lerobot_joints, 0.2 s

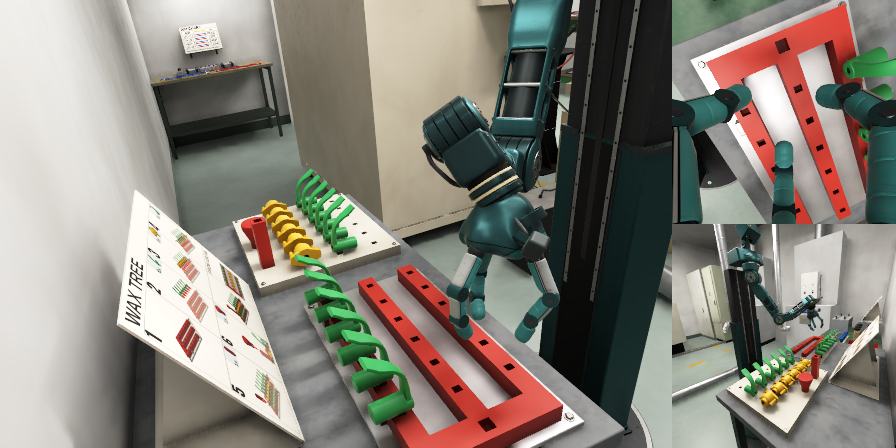R joints -39 25 101 42 -107 96, 407 356 989, 25 21 -95, 71 -70 4, 62, tips 0 -40 153, 34 19 153, -34 20 153. Torso joints 746. Base. Camera 661 750 1369, -17 -88 -44, -96 25 -13
{"j1.pos": -39.4, "j2.pos": 24.9, "j3.pos": 101.3, "j4.pos": 41.8, "j5.pos": -107.0, "j6.pos": 96.4, "grip.pos": 42, "thumb_x.pos": 0.0, "thumb_y.pos": -39.6, "thumb_z.pos": 152.8, "index_x.pos": 33.8, "index_y.pos": 19.5, "index_z.pos": 153.1, "middle_x.pos": -34.1, "middle_y.pos": 19.7, "middle_z.pos": 152.6, "t1.pos": 745.5, "forward.pos": 0.0, "left.pos": 0.0, "turn_left.pos": 0.0}

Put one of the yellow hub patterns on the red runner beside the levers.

{"j1.pos": -39.2, "j2.pos": 24.9, "j3.pos": 101.1, "j4.pos": 41.7, "j5.pos": -107.0, "j6.pos": 96.2, "grip.pos": 42, "thumb_x.pos": 0.0, "thumb_y.pos": -39.7, "thumb_z.pos": 152.8, "index_x.pos": 34.0, "index_y.pos": 19.3, "index_z.pos": 153.0, "middle_x.pos": -34.3, "middle_y.pos": 19.9, "middle_z.pos": 152.8, "t1.pos": 745.5, "forward.pos": -44.4, "left.pos": 2.1, "turn_left.pos": -6.0}
